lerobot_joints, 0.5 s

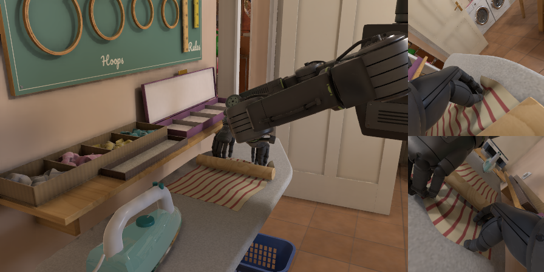R joints 69 31 -95 46 131 -61 -93, 580 -191 895, 0 4 -100, 0 100 4, 43, tips 13 12 105, 17 67 105, 3 68 105, -10 68 102, -23 69 92. L joints 64 -2 -96 66 83 -41 -26, 440 -188 892, 0 0 -100, 0 100 0, 0, tips 13 -33 104, 18 -45 105, 3 -47 105, -11 -41 103, -23 -43 92. Torso joints 829. Base. Camera 37 911 1366, 48 -82 -30, -87 -50 0
{"right_j1.pos": 68.9, "right_j2.pos": 30.9, "right_j3.pos": -94.8, "right_j4.pos": 46.2, "right_j5.pos": 131.1, "right_j6.pos": -61.5, "right_j7.pos": -93.2, "right_grip.pos": 54, "right_thumb_x.pos": 12.6, "right_thumb_y.pos": 11.5, "right_thumb_z.pos": 104.6, "right_index_x.pos": 17.4, "right_index_y.pos": 67.4, "right_index_z.pos": 105.1, "right_middle_x.pos": 3.4, "right_middle_y.pos": 67.7, "right_middle_z.pos": 105.3, "right_ring_x.pos": -10.5, "right_ring_y.pos": 67.7, "right_ring_z.pos": 102.5, "right_little_x.pos": -23.4, "right_little_y.pos": 69.2, "right_little_z.pos": 92.0, "left_j1.pos": 63.8, "left_j2.pos": -2.4, "left_j3.pos": -96.0, "left_j4.pos": 66.0, "left_j5.pos": 83.5, "left_j6.pos": -40.7, "left_j7.pos": -26.3, "left_grip.pos": 0, "left_thumb_x.pos": 12.7, "left_thumb_y.pos": -33.5, "left_thumb_z.pos": 104.0, "left_index_x.pos": 17.8, "left_index_y.pos": -45.3, "left_index_z.pos": 105.1, "left_middle_x.pos": 3.3, "left_middle_y.pos": -47.1, "left_middle_z.pos": 104.8, "left_ring_x.pos": -10.5, "left_ring_y.pos": -41.4, "left_ring_z.pos": 102.6, "left_little_x.pos": -22.8, "left_little_y.pos": -43.4, "left_little_z.pos": 92.1, "t1.pos": 828.5, "forward.pos": 0.0, "left.pos": 0.0, "turn_left.pos": 0.0}

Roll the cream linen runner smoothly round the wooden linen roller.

{"right_j1.pos": 68.3, "right_j2.pos": 29.8, "right_j3.pos": -94.5, "right_j4.pos": 44.2, "right_j5.pos": 131.3, "right_j6.pos": -61.9, "right_j7.pos": -94.2, "right_grip.pos": 56, "right_thumb_x.pos": 12.0, "right_thumb_y.pos": 10.3, "right_thumb_z.pos": 104.6, "right_index_x.pos": 17.4, "right_index_y.pos": 67.5, "right_index_z.pos": 105.1, "right_middle_x.pos": 3.4, "right_middle_y.pos": 67.2, "right_middle_z.pos": 105.3, "right_ring_x.pos": -10.4, "right_ring_y.pos": 68.0, "right_ring_z.pos": 102.5, "right_little_x.pos": -23.4, "right_little_y.pos": 68.8, "right_little_z.pos": 92.0, "left_j1.pos": 63.6, "left_j2.pos": -2.5, "left_j3.pos": -96.0, "left_j4.pos": 65.6, "left_j5.pos": 83.6, "left_j6.pos": -40.7, "left_j7.pos": -26.7, "left_grip.pos": 2, "left_thumb_x.pos": 12.7, "left_thumb_y.pos": -32.6, "left_thumb_z.pos": 104.3, "left_index_x.pos": 18.0, "left_index_y.pos": -45.8, "left_index_z.pos": 105.3, "left_middle_x.pos": 3.3, "left_middle_y.pos": -47.3, "left_middle_z.pos": 104.3, "left_ring_x.pos": -10.5, "left_ring_y.pos": -41.1, "left_ring_z.pos": 102.6, "left_little_x.pos": -22.8, "left_little_y.pos": -43.3, "left_little_z.pos": 92.1, "t1.pos": 828.3, "forward.pos": 0.0, "left.pos": 0.0, "turn_left.pos": 0.0}
